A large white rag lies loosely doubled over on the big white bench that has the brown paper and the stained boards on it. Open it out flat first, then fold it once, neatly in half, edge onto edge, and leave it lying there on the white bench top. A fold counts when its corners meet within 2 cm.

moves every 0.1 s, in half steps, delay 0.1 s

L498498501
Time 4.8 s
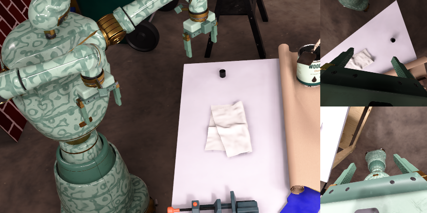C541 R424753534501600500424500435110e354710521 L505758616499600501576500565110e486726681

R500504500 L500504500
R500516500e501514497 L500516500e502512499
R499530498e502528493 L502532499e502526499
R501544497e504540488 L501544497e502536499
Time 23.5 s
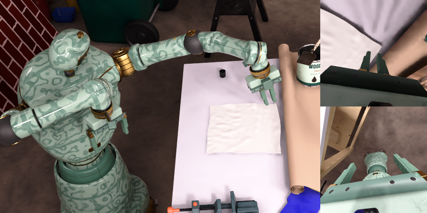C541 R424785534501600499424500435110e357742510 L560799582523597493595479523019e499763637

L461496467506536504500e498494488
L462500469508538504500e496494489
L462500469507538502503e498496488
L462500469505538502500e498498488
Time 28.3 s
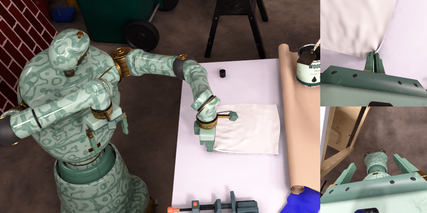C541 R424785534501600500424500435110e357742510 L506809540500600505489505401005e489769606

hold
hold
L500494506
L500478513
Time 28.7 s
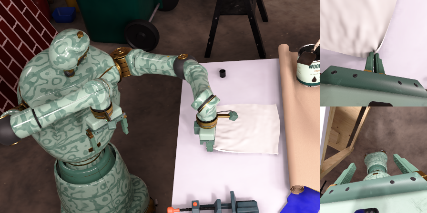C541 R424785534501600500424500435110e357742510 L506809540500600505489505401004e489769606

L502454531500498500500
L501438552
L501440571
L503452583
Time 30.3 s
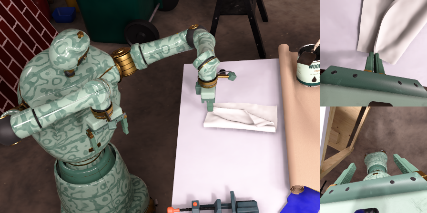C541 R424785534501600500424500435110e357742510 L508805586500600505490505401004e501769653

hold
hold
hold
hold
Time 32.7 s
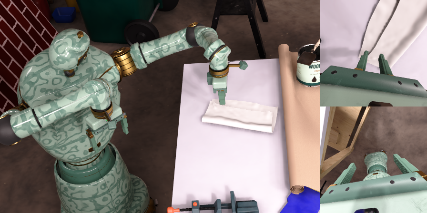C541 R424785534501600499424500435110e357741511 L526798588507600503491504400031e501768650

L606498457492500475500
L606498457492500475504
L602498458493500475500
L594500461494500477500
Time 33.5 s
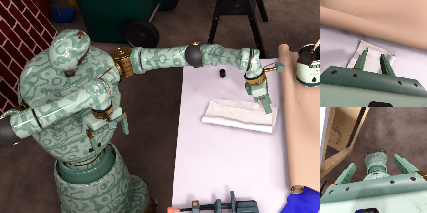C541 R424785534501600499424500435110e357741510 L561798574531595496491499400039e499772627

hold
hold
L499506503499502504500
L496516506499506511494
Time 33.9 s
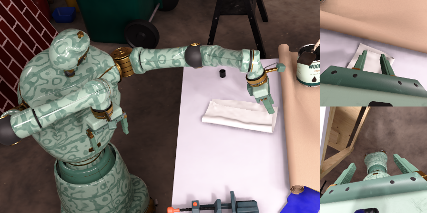C541 R424785534501600499424500435110e357742510 L562798573533594496491499400039e499773627

L493526511502510518500
L494534515503512520500
L495534510501510516500
L496528506501504508500
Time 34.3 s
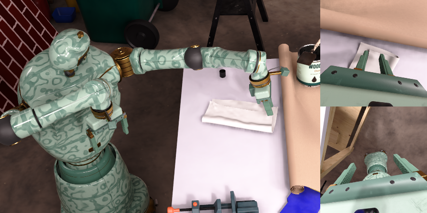C541 R424785534501600499424500435110e357742510 L561804575522597495485499401033e499774625

L497518503
L499512503500500500491
L499506498
L498504494500500500493
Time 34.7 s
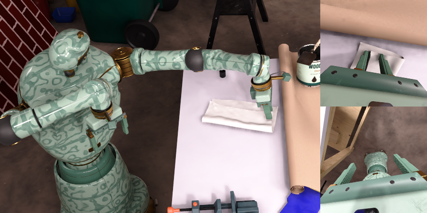C541 R424785534501600499424500435110e357741510 L561808576519598495483498401024e499776625

L497504492
L499504492501500502493
L499504490
L499504490500500500495
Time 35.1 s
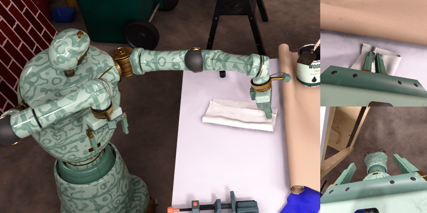C541 R424785535501600499424500435110e357742510 L560808575518598495483498401010e499776623

L499504492500500500495
L497504492
L498504494
hold
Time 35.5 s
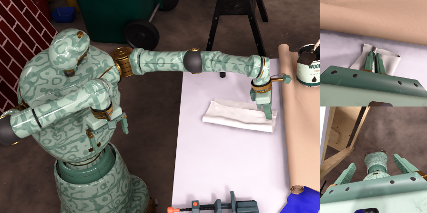C541 R424785535501600499424500435110e357742510 L560808573518598495483498401007e498775621

hold
L501506502502500499505
L502506506502500499511
L503504508
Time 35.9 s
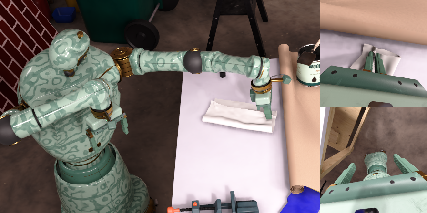C541 R424785534501600499424500435110e357742510 L560808573518598495483498402018e498775621

L503504509500500500506
L502504512
L501504510
hold
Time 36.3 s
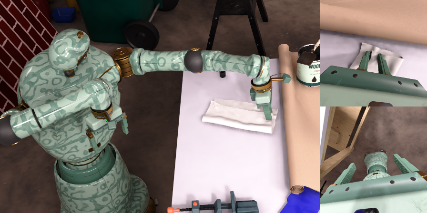C541 R424785534501600499424500435110e357742510 L560808575518598495483498402024e499776624

L501504504
hold
hold
L502504506502500499505e501496508
L501504508502500499511
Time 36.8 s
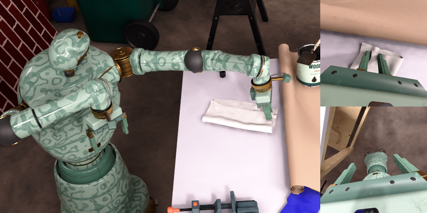C541 R424785534501600499424500435110e357742511 L560808575518598495483498402024e499776624

L501504510
L503504508500498500497
L503504508
hold
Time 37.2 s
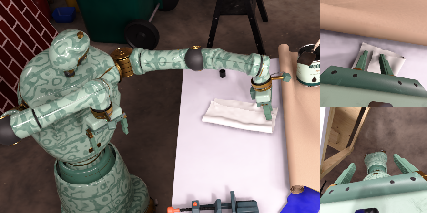C541 R424785534501600500424500435110e357742510 L561808576518598494483498401033e499775626

hold
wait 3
L501500502508500499503
L501494502512500498500
L500494500509500497497
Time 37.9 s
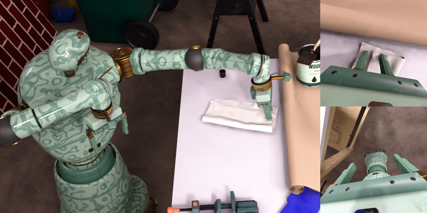C541 R424785535501600499424500435110e357742510 L561808576518598496483499401036e499775625

L500498500504500499500
hold
hold
hold
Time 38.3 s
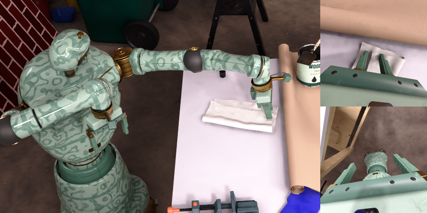C541 R424785534501600499424500435110e357742510 L561808576519598500483503401033e498774622

hold
L497500499500500500493
L498502494500500500485
L497502491
L497500491500500500492
L497500491
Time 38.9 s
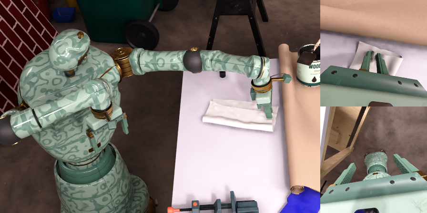C541 R424785534501600499424500435110e357742510 L560808575519598500483503401009e497774620

L499500492500500500495
L499500492500500500495
L497500492
hold
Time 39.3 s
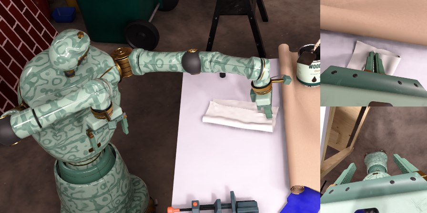C541 R424785534501600499424500435110e357742510 L560808573519598500483503401004e496773617

hold
L500500500500500500490
hold
hold
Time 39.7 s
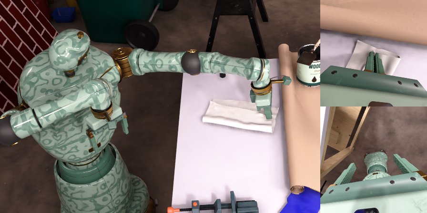C541 R424785534501600499424500435110e357742510 L560808573519598500483503401004e496773617

L498492501
L499478503499500498500
L496458501499500496500
L493440504497500492500
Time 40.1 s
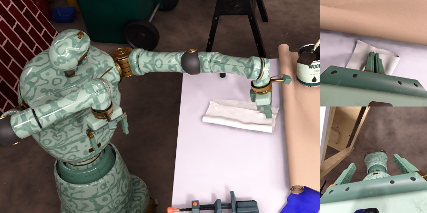C541 R424785534501600500424500435110e357742510 L560805573519598500483503401004e495771617

L490428508494502489500
L493428515491502486500
L506452523491504486500
L521486531492508490500
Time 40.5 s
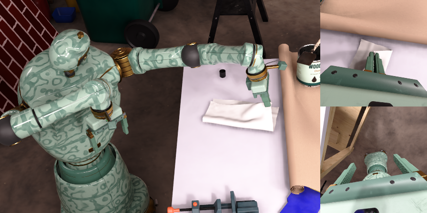C541 R424785534501600500424500435110e357742510 L559791575528596495482500402004e498768626

L531524529497508497500
L532550525501506502500
L522558516502504506500
L513554508502502506500
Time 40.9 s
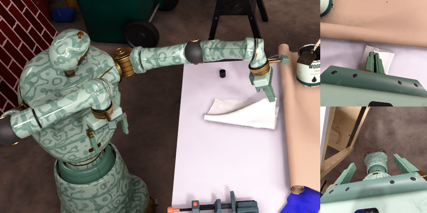C541 R424785534501600500424500435110e357742510 L565797580529595492477498403004e500773630

L507540502501500504500
L502526499
L499512498
hold
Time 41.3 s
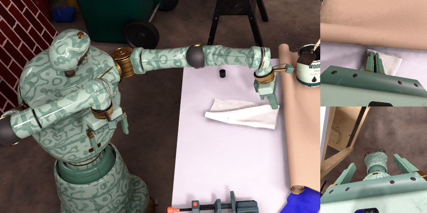C541 R424785534501600499424500435110e357742510 L566805580526596493477499403004e501776630

hold
L497506503
L496512506
L496514506
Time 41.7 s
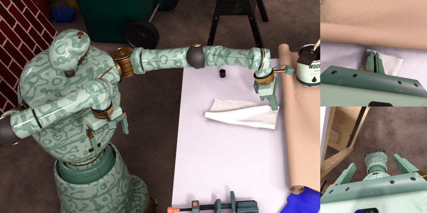C541 R424785534501600500424500435110e357742510 L566806581526596493477499403004e501777631

L498512505501500502510
L499506504501500502507
L501504508500500500513e501498510
L501502510e503494514
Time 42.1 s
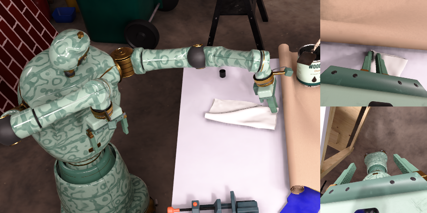C541 R424785534501600500424500435110e357742510 L566808582526596493477499403011e501777633

L502500512e501498510
L501494508
L499486504502500499503
L489470504
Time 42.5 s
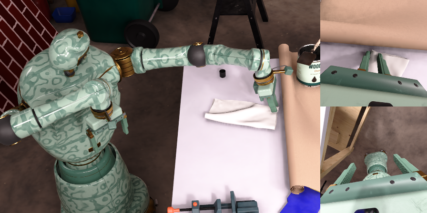C541 R424785534501600500424500435110e357741510 L566807583526596493477499403025e501776634

L476456504501500502517
L453448506500500506500
L435446508501500510518
L425448509502500512500
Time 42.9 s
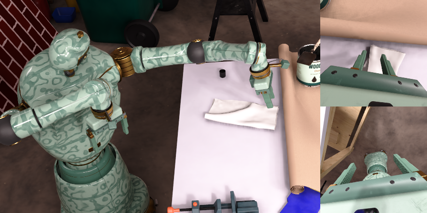C541 R424785534501600500424500435110e357741510 L559798584524597493477499403056e501773638

L419448509502500512515
L420452508504500511500
L427456508504500511505
L445468506
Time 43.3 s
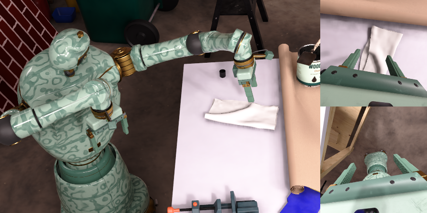C541 R424785534501600500424500435110e357741510 L543788586517598495477499403080e500766644

L466478505500500506500e492474513
L484490501e494478506
L494496500e497488499
Le500502500
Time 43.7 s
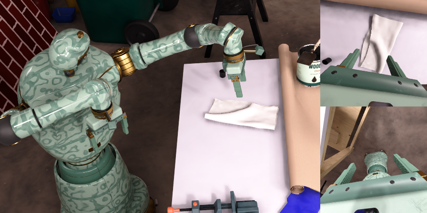C541 R424785534501600500424500435110e357741510 L537784587514599495477498403080e499763646

hold
hold
L492504507501496502497
L484510510501490504489
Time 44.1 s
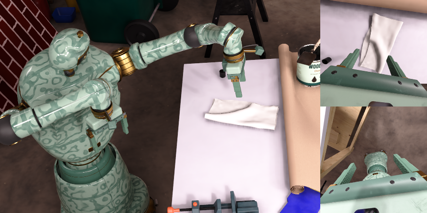C541 R424785535501600499424500435110e357741511 L537784587513599495478498403080e499763647

L472516518501480504500
L460524526500470506491
L455528528499466509500
L451532530499464511491
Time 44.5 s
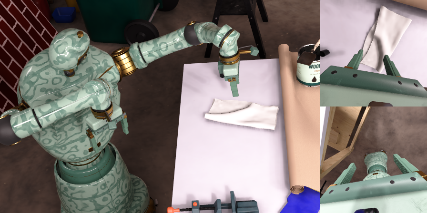C541 R424785534501600500424500435110e357741510 L530789591510599498495498400060e499764654

L451532530501464510500
L449530530501464510492
L453528529499466511500
L456528526499468509497
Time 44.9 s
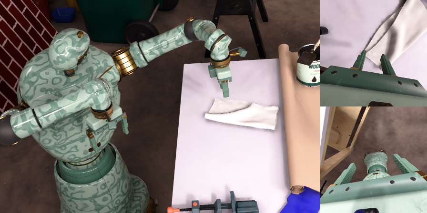C541 R424785534501600500424500435110e357741510 L520796597504600500521499402043e499766664

L467522520500476506500
L477512514502484506500
L487504506501492504500
hold
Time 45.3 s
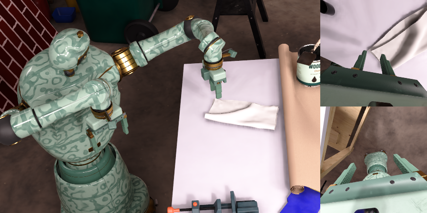C541 R424785534501600500424500435110e357741510 L514800601500600500536500407040e498767668

hold
hold
L500510500500500500495
L501522497500500500492
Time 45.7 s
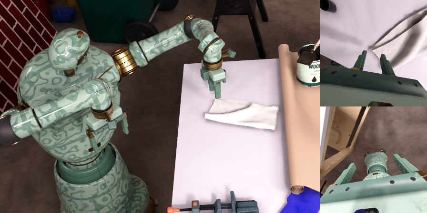C541 R424785534501600499424500435110e357741510 L514801601500600500537500407036e498767668

L501530497
L501532497
L500524500
L498514501499500498492
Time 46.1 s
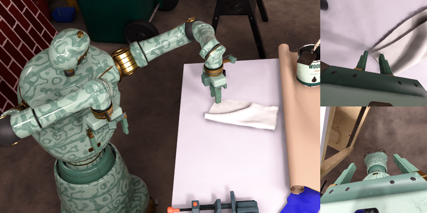C541 R424785534501600500424500435110e357741510 L514807600499600500537501407032e499770668

L499506498
L502502495500500500493
L502500493
L502500493500500500493
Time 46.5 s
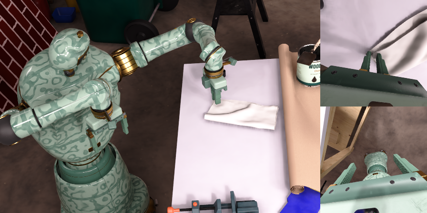C541 R424785534501600499424500435110e357741510 L514808599500600500537501407017e499771667

L502498493
L502498493498500501495
L502500493498500501495
L502500493500500500500
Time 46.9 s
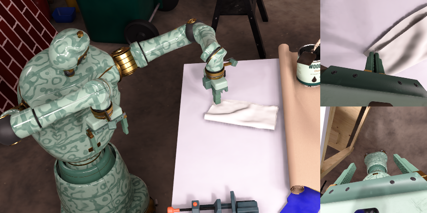C541 R424785534501600499424500435110e357741510 L515808598499600500537500407003e499770666

hold
hold
hold
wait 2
L498490501
